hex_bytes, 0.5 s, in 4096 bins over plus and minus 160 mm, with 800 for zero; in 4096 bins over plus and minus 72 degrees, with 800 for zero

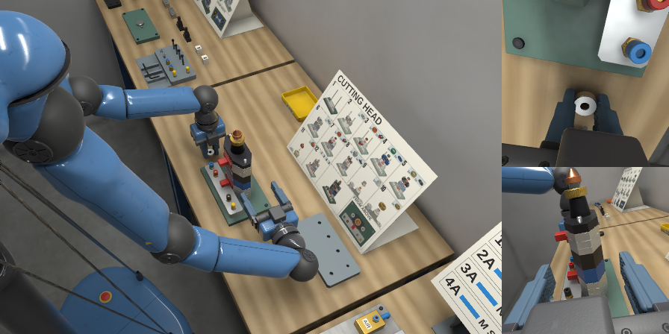R 24 960 665, -43 1 90, 90 0 43, 76. L -125 1084 909, 0 100 0, -90 0 -43, 25. Base. Camera 1105, 0 79 62, 100 0 0

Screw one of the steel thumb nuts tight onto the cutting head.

8008008008008008002FC8228015658018007CEFF6800800800
